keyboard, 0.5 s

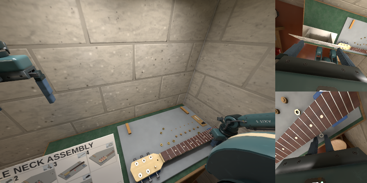R 473 569 301, -1 100 0, 100 1 -6, 22. L -314 163 198, 0 100 0, 93 0 37, 110. Base. Head -22 32. Camera 611, 0 53 85, 100 0 0

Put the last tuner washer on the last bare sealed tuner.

R> f6
